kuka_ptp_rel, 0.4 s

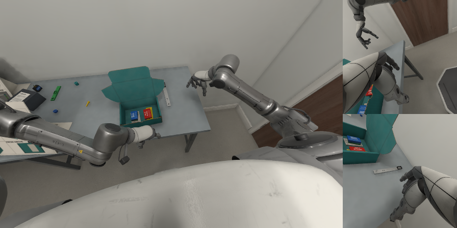R joints 19 52 -22 126 51 -73 15, 567 -275 135, 0 0 -100, 83 56 0, 76, tips 9 -6 134, 22 110 135, 5 62 121, -12 48 107. L joints 69 51 -119 143 -1 -48 72, 331 42 79, 0 -1 -100, -35 94 -1, 55, tips 11 -2 134, 16 -100 136, 7 -47 80, -11 -44 71. Torso joints 785. Base. Head -13 58. Camera 122 -17 650, 52 -12 -85, -23 -97 0

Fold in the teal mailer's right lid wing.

R: GRIP(103.7)
R: SET_thumb({thumb_x 0.0, thumb_y -1.5, thumb_z -0.4})
R: SET_index({index_x 0.4, index_y 1.9, index_z -1.0})
R: SET_middle({middle_x 1.2, middle_y 26.2, middle_z 3.6})
R: SET_ring({ring_x 1.5, ring_y 39.2, ring_z 8.1})
